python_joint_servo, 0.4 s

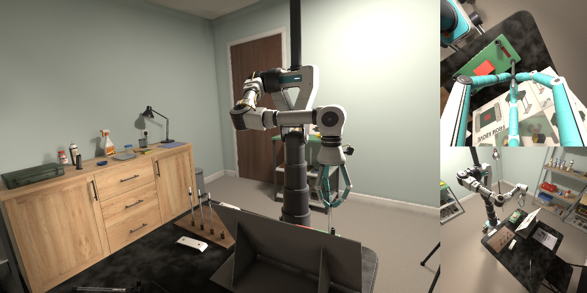R joints 67 -13 -91 84 67 -92 67, 410 286 924, 0 1 -100, 86 50 0, 9, tips 0 -12 199, 9 5 199, -9 6 198. Torso joints 472. Camera 1170 476 1307, -74 -64 -22, -64 76 -8
arm.servo_j([1.164, -0.233, -1.588, 1.469, 1.164, -1.598, 1.169])
arm.gripper.move(0.009)
arm.move_thumb(0.000, -0.012, 0.199)
arm.move_index(0.009, 0.005, 0.199)
arm.move_middle(-0.009, 0.006, 0.198)
torso.move(0.472)

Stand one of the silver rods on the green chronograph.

arm.servo_j([1.161, -0.231, -1.590, 1.468, 1.161, -1.595, 1.168])
arm.move_thumb(0.000, -0.013, 0.199)
arm.move_index(0.010, 0.005, 0.199)
arm.move_middle(-0.010, 0.006, 0.198)
